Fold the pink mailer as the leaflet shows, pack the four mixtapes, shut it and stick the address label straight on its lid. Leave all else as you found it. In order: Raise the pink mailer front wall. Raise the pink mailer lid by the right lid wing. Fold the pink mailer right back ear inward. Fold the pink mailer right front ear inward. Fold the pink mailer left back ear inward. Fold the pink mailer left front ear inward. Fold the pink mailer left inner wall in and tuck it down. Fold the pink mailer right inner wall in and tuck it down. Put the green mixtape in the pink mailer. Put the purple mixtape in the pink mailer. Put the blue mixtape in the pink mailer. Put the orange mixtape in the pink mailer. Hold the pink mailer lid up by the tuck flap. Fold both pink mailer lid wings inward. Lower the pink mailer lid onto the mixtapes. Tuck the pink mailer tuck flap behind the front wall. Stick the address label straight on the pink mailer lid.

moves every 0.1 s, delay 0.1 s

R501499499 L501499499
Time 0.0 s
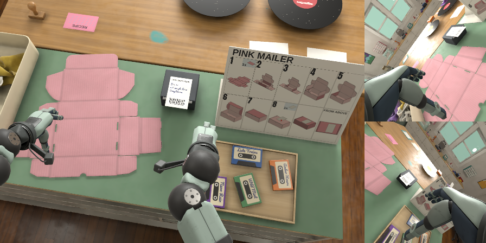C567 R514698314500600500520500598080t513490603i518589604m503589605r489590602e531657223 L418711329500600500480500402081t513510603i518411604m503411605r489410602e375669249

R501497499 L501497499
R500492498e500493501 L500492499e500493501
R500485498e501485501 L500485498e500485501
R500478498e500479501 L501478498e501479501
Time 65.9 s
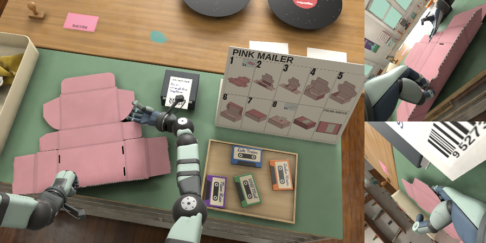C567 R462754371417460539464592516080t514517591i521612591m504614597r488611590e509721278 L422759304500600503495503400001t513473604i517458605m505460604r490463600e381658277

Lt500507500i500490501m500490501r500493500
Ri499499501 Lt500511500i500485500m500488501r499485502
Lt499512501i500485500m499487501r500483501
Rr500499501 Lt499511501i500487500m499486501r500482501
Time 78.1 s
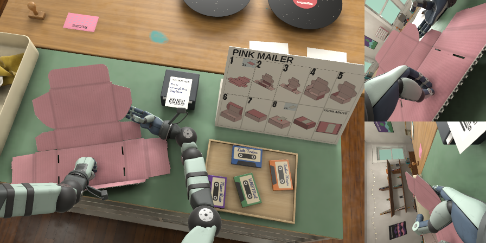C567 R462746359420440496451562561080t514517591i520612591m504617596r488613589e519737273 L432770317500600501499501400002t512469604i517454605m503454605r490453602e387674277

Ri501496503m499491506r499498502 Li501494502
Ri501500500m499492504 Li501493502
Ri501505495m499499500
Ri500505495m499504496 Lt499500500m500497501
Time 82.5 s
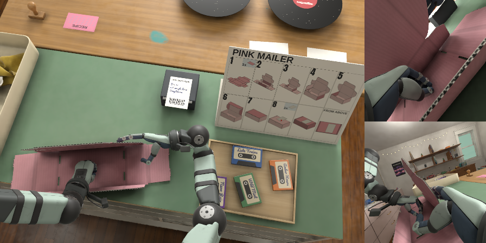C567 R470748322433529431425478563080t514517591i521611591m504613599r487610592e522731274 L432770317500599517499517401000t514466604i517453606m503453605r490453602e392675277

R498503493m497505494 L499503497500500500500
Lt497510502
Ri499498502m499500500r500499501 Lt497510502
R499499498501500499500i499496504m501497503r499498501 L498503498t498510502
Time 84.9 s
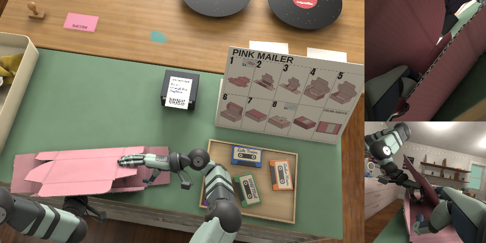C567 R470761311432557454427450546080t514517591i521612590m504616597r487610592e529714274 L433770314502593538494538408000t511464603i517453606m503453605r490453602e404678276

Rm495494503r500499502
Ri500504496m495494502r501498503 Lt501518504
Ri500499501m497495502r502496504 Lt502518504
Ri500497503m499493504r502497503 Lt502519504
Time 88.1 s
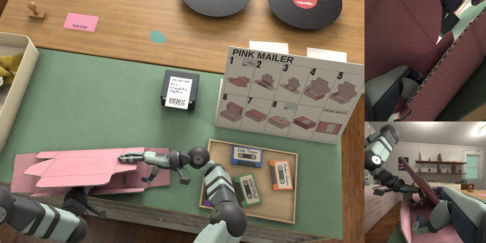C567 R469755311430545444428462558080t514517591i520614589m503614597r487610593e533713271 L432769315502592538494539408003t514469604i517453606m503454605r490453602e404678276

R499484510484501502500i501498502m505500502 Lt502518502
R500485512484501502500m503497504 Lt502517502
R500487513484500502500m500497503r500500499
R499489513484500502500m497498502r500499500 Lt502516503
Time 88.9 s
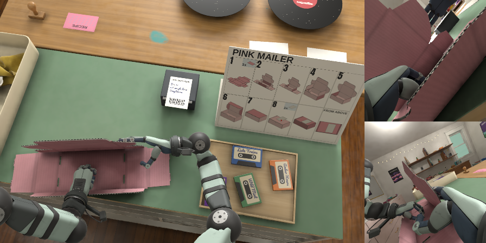C567 R469744322427509432431487572080t514517591i521612591m499615597r487610592e530729270 L432769315502592538494538408004t513469604i517453606m503453605r490453602e403678276

R501494514485501506500m502502497 Lt501514503
R502495514485501506500m505500500
R501496513485502506500m505498502
R501497513485503506500m503498502
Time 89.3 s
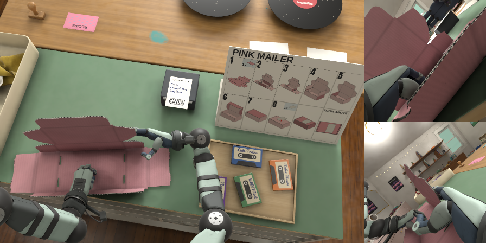C567 R470742329426487434433498575080t514517591i521612591m502616596r487610592e525736271 L432769315502592538494538408003t513468604i517453606m503453605r490453602e403678276

R501498514485503506500 Lt501514502
R500498514485503506500
R499499513486503505500 Lt501513502
R500500513486503505500m500500501 L500505498t501513503
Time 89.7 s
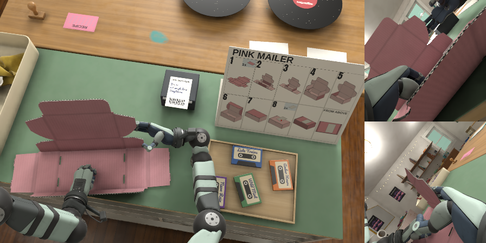C567 R471741335426467442436508577080t514517591i521612591m503615597r487610592e522740271 L432769314502593538494538408003t513468604i517453606m503453605r490453602e403678276

R500501513485504506500
R498505512485505506500
R501510512484505506500
R501514512484504506500 Lt499513502
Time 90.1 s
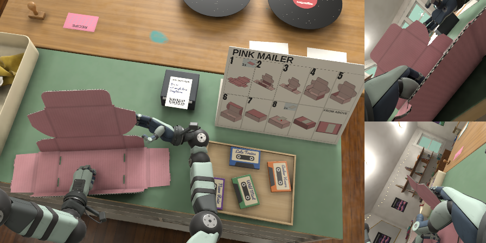C567 R472737341426453453440516579080t514518591i521612591m503615597r487610592e521741271 L432769314502592538494538408003t514468605i517453606m503453605r490453602e404678276

R501502501501500500500 L501501502500500500500
hold
L501502501t498511502
Lt498509501
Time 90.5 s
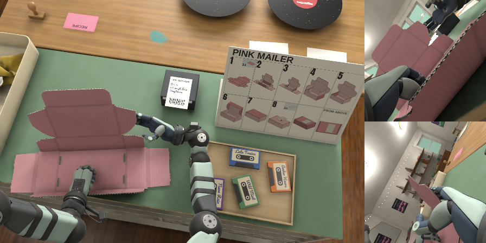C567 R472737341426453452440515579080t514517591i521612591m503615597r487610592e521741271 L432769314503592539494539408006t514471605i517453606m503453605r490453602e403678276

hold
R501498501500500500500 Lt498508501
R502495500 Lt498507501
R500500500 Lt498506501
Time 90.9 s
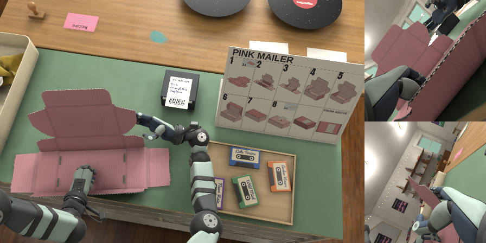C567 R472736341426453452440515579080t514517591i521612591m503615597r487610592e521741271 L433769315503592538494538408007t513472605i517453606m503453605r490453602e403678275

R501499499 L498500499499501500500t498504501
R505494499 L497496501498503500500t499503501
R512488498502500499500 L496490502496506501500t499502501
R516486496504499498500 L496486502494509502500t500497500
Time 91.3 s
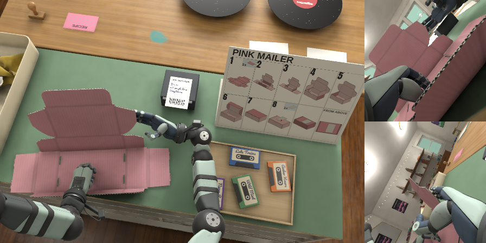C567 R475735342425454452440514579080t514517591i521612591m503615597r487610592e523740271 L432767316503594535490535407010t511475606i517453606m503453605r490453602e397674275

R518485495507499496500 L496485503492512502500t501494499
R517487494510499494500 L496487504490513502500t501494499
R514491493511499494500 L497489504491512501500t501496499
R510495493509499496500 L498492503493510501500
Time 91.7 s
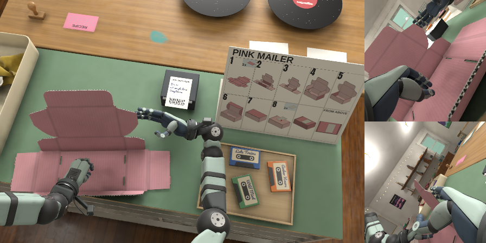C567 R483730340423466445440508579080t514517591i521612591m503615597r487610592e525735271 L431762317506597522473522406004t512469605i517453606m503453605r490453602e377669273

R506498495505499497500 L499495502495507501500
R502499497502499499500
hold
hold
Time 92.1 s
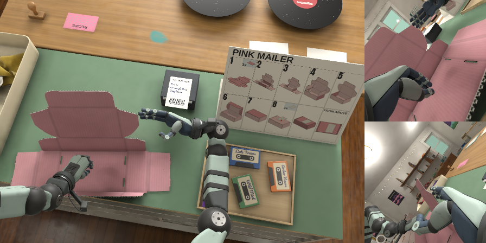C567 R485730339423470443439506579080t514517591i521612591m503615597r487610592e525734272 L431761318506598517467518407003t513468605i517453606m503453605r490453602e372669272

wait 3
R498499498
hold
R498499498
hold
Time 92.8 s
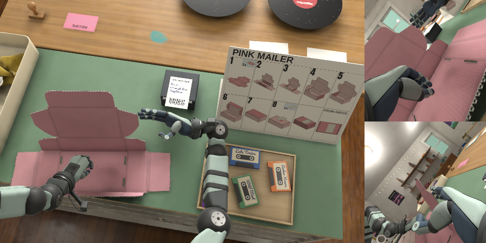C567 R484730339423470443439506579080t514517591i521612591m503615597r487610592e525734272 L431761318506598517467518407003t513468605i517453606m503453605r490453602e372669272

hold
R500499494503500498500t500495506i493477512m500473508r501475509 L499499499500503500500t500502500i500499500m500499500r500498500
R500498491507499496500t500487512i492472514m501434495r503437499 L499499499499506500500t500505500i500495500m500495500r500495500
R501497488511498494500t499478513i494480511m502427461r504428467 L498499499499508501500t500509500i500492500m500492500r500492500
R501497487513498493500t499478507i498495503m502452457r504452455 L497498500499510501500t500511500i500489500m500489500r500492500
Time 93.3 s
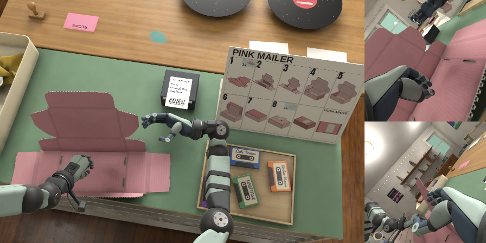C567 R485730336423479440438502578051t514505603i514588604m504551592r490549591e527732271 L431761318506599516460517410011t513472605i517449606m503448605r490448602e369669272

R502498487514498492500t500484500m501486471 L497498500498512501500t500512500i500489500m500489500r500491500
R501498487514498492500t500493498 L497498500498512501500t500512500i500488500m500489500r500490500
R501497488515498493500m500500498r500500496 L498498500499512501500t500512500i500489500m500489500r500489500
R501497489515498493500t499499500 L499498500499512501500t500512500i500489500m500489500r500488500
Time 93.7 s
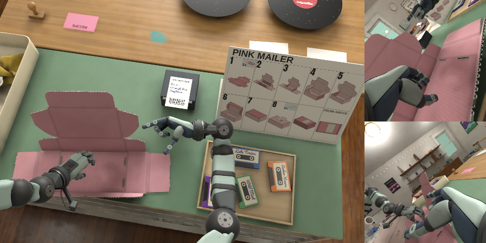C567 R486730331424501436436493576060t513490603i513589604m505537563r492534556e531728270 L430760318507599512445514418039t512487605i517435606m503435605r490436602e362671271

R501497490514498492500 L499499499498512501500t500511500i500489500m500489500r500487500
R500497490514498492500e501489502 L498499499498512501500t500511500i500488500m500488500r500487500
R500497491514498492500 L498499500498512501500t500511500i500489500m500488500r500488500
R501497493514498492500 L498500500498512501500t500512499i500492500m500489500r500490500
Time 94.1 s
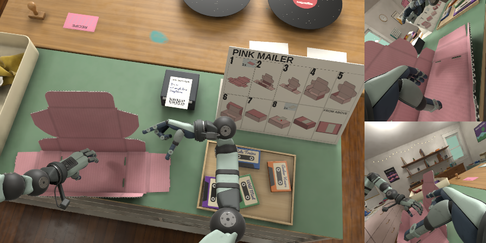C567 R486730328427523436432485572061t512490603i513589604m505537562r492534555e533722270 L429760318507599508431511429068t512501605i518420606m503420605r490420603e358672270

R501497494515498492500 L498500500499512501500t500510498i500491498m500490500r500492500e493508502
R501498495514498492500 L498499500499511501500r500493500
R500499497514498492500 L499499500498511501500
R500499498514498493500 L499500500499510501500
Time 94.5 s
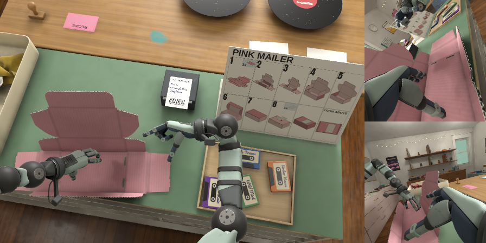C567 R487730326432545441428478566061t512490603i513589604m505537562r492534555e533717271 L429760318506600505419508441081t512510603i517414605m503411605r489410603e356674271

R500500500514498492500 L498500500499509501500
R501501501514498492500 L497500499500508501500
R501503503515499492500e494491504 L497501499500508501500
R501505505515499492500e494491504 L498501499500508501500
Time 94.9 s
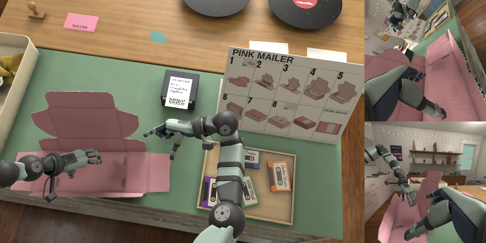C567 R489731328440563451424474559061t512490603i513589604m505537562r492534555e531712272 L428760318505600504412506452081t512510603i517414605m503410605r489410603e356675271

R501505506514498492500e493491504 L498501500500508501500
R501506507514498492500e493491504 L498502500499508501500
R501507508514499492500e493493504 L498502500499508501500
R501509509514499492500e491496505 L498502499500508501500
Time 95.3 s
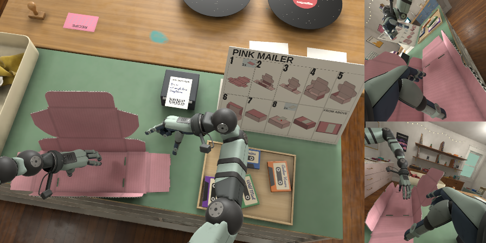C567 R490735332449579465419471552061t512490603i513589604m505537562r492534555e528708274 L428761319504600502407504463081t512510603i517414605m503410605r489410603e356676272

R501510509514499492500e491498505 L499502499500508501500
R501511508514499492500e491498505 L499503499500508501500
R501511507514499492500e492496505 L499503500500508501500
R500510506513498493500e493485502 L499502500500507501500
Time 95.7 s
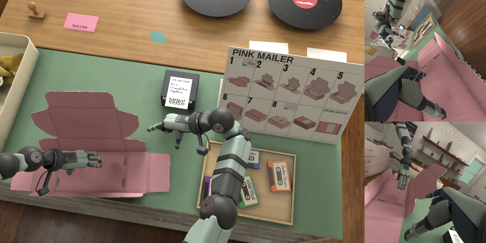C567 R491740337460590482415471544061t512490603i513589604m505537562r492534555e525707276 L427762319502600502403503475081t512510603i517414605m503410605r489410603e358677273

R499511505513498493500e491473501 L499503499499507501500
R500512505514499492500e487468501 L498502499499508500500
R502513504514500492500e482469501 L498503499500508501500
R502514503514500492500e482472500 L499503500500508501500
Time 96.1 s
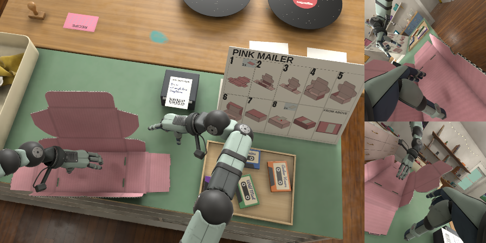C567 R491746341470595499411472537061t512490603i513589604m505537562r492534555e519694276 L427764319501600501401501486081t512510603i517414605m503410605r489410603e359678274

R501515502511500494500e488484501 L500503500500506501500
R499518502505500496500e496500502 L499505499
R495521503e500509504 L499506500
R490524503e500514505 L499507500
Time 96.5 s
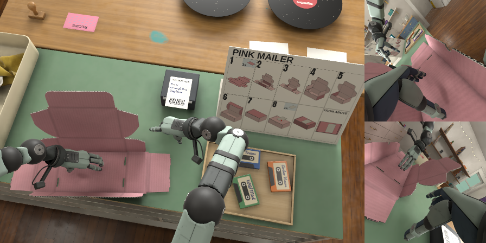C567 R491753343476597508409474534061t512490603i513589604m505537562r492534555e516690277 L427766319500600500400500491081t512510603i517414605m503410605r489410603e361679275

R487525504501500500500e497517506 L499508499
R486525504 L500508498
R487521503 L500507498
R489516501 L500506498
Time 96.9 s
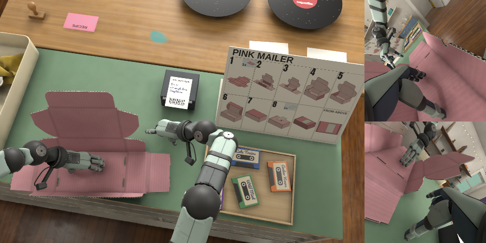C567 R486764345476597509409474534061t512490603i513589604m505537562r492534555e514696279 L427770319500600500400500491081t512510603i517414605m503410605r489410603e361681276

R493509499500500500500
R497503498 L499501498
hold
R499499499
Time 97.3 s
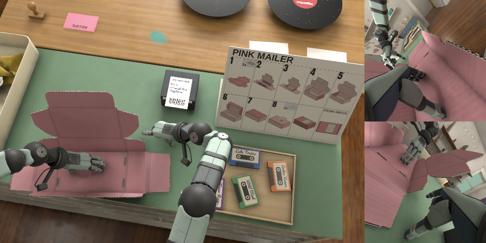C567 R484767345476597509409474534061t512490603i513589604m505537562r492534555e513697280 L427770319501600501400501491081t512510603i517414605m503410605r489410603e361682277

L500501499
hold
hold
hold
hold
Lm501500500
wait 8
Lm500499501
hold
hold
hold
hold
hold
hold
hold
Lm500499500
hold
hold
R498501491499500498500
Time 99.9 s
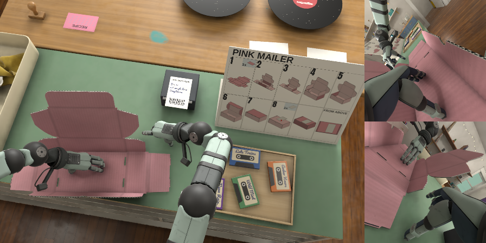C567 R484767345476597509409474534061t512490603i513589604m505537562r492534555e513698280 L427770319501600501400501491081t512510603i517414605m503410606r489410603e361682277

R495503483499500496500
R493503478498501494500 L499502498
R494501478497501493500 Lm500499499
R497499480497501493500
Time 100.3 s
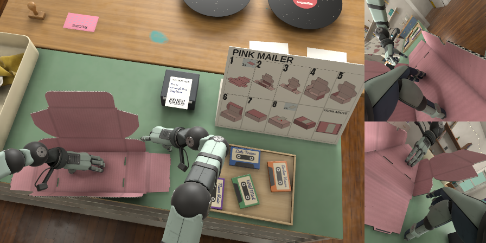C567 R483768339482598507408481535061t512490603i513589604m505537562r492534555e505687279 L427770319501600501400501491081t512510603i517414605m503410605r489410603e361682277

R499497483498500494500
R499497483498501496500
R497498481499502497500 L500501499
R496499480499503497500 Lm501500501
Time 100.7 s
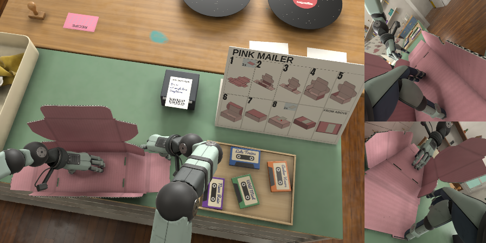C567 R482767331489599504408489537061t512490603i513589604m505537562r492534555e499679277 L427770319501600501400501491081t512510603i517413605m503410604r489410603e361682277

R494500480499504497500
R489499481499504497500
R485498482498505497500 Lm500500501
R483498486499506497500i500499500
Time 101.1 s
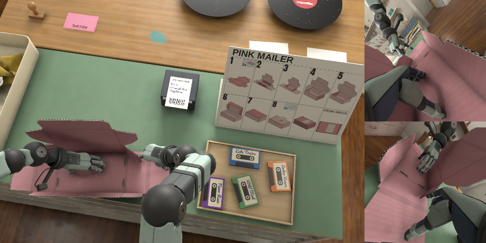C567 R479767323494600503410493543060t512490603i513589604m505537562r492534555e491672273 L427770319501600501400501491081t512510603i518413605m504410605r489410603e361682277

R482498489499506498500 Lm500500501
R481498492499505499500i501500500
R481497494499505499500
R480497497499506498500i501502500e483492493
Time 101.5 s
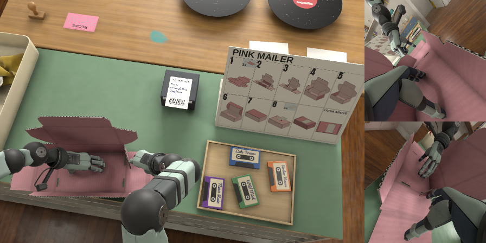C567 R471766319496600502414496551060t512490603i512587604m505537562r492534555e482668270 L427770319501600501400501491081t512510603i518413605m504410605r489410603e361682277

R480497499498507497500i501502499e488491492
R481498501499507498500i501502499e494492494
R484500503499506499500i501501499e498496496
R488501504500505500500i501503498e500498499 Lm500501500
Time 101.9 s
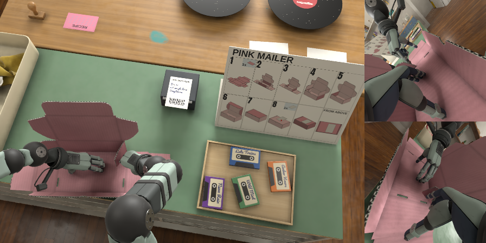C567 R463765319500600500419500559059t512490603i513586605m505537562r492534555e479665267 L426770319501600501400501491081t512510603i518413605m503410606r489410603e361682277

R492501503500504500500i501505498e501500500
R496500502500503500500i500506497e501500500
hold
Ri500507497
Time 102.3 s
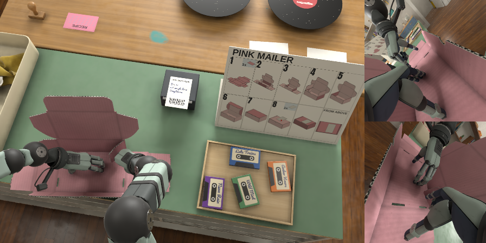C567 R460766321500600499423500563059t512490603i514586605m505537562r492534555e479664267 L427770319501600501400501491081t512510603i518412605m504410605r489410603e361682277

hold
hold
Ri500506497
R501500500
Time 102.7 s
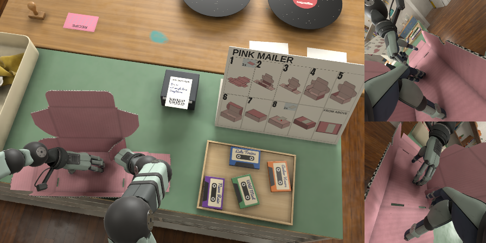C567 R460766321500600500423500563060t512490603i513588604m505537562r492534555e479664267 L427770319501600501400501491081t512510603i518412605m503410605r489410603e361682277

R502500500 Lm500502501
hold
R501500500
hold
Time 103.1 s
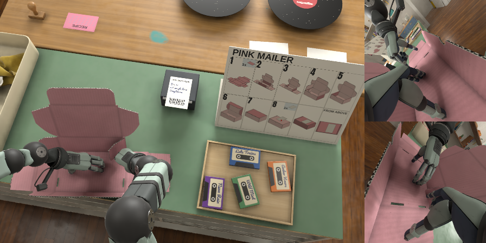C567 R460766321500600500423500563061t512490603i513590604m505537562r492534555e479664267 L427770319501600501400501491081t512510603i518412605m503410605r489410603e361682277

Ri499504498
R500500499
hold
hold
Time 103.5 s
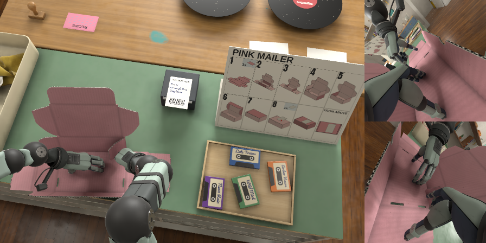C567 R460766321500600500423500563061t512490603i513590604m505537562r492534555e479664267 L427770319501600501400502491081t512510603i518412605m503410605r489410603e361682277

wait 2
Lm499502500
Ri500503499
hold
Lm500502501
hold
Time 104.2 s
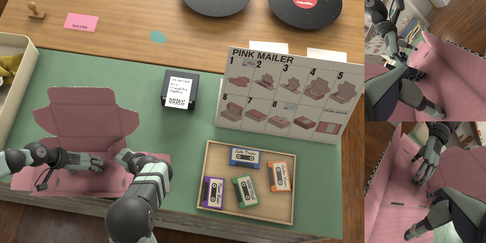C567 R461766321500600500423500563061t512490603i513591603m505537562r492534555e479664267 L427770319501600501400501491081t512510603i518412605m503410605r489410603e361682277

hold
Ri500501500
hold
Ri501500500
Ri500499500
hold
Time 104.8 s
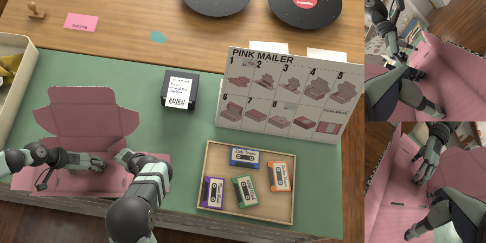C567 R460766321500600500423500563061t512490603i513590603m505537562r492534555e479664267 L427770319501600501400501491081t512510603i518412605m503410605r489410603e361682277

Ri500499500
hold
hold
hold
